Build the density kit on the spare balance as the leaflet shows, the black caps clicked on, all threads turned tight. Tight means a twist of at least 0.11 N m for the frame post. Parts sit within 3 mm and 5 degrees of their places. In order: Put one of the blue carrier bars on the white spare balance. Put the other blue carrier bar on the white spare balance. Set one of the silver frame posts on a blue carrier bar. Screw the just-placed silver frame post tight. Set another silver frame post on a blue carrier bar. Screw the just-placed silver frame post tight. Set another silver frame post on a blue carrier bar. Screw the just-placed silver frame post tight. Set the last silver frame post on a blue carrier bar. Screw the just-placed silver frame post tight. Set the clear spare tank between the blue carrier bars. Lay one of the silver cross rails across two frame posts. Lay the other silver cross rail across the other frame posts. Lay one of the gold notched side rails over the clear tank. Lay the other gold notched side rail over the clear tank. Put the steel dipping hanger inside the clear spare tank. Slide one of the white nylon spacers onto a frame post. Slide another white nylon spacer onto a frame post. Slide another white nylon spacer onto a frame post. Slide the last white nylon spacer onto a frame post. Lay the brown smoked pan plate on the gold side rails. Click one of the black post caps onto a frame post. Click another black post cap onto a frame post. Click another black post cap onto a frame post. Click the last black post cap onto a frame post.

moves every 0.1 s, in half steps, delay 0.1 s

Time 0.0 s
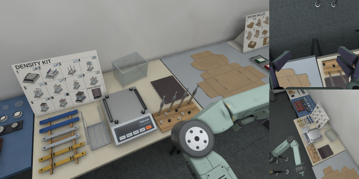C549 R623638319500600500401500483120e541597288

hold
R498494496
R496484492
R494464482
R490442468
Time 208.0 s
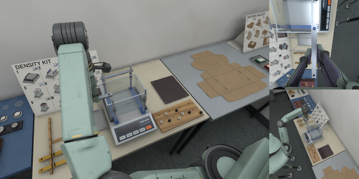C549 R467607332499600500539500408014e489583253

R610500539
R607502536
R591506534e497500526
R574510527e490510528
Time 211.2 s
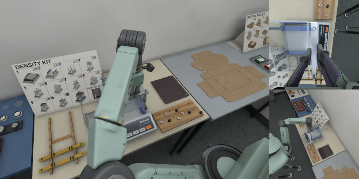C549 R499618343500600500539500408014e487585258

R500512500
R500510500
R500508500
R500508500
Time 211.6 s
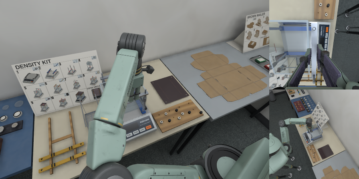C549 R499621343500600500539500408014e486586257

R500506500
R500504500
R500504500
hold
R500500500
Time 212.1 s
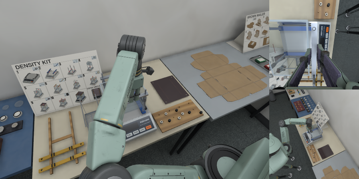C549 R499622343500600500539500408014e486587257

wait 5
R500500500500500500516
hold
hold
hold
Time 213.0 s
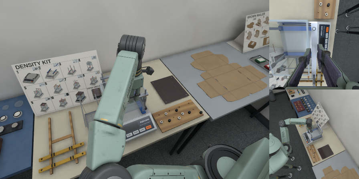C549 R499622343500600500539500408025e486586257

hold
R499492502
R499480502
R500464500
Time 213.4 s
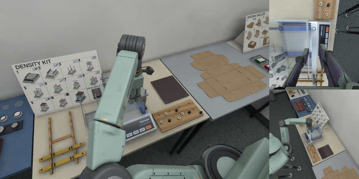C549 R499620343500600500540500408030e486586258

R498448499
R486448491
R467464483
R439482471
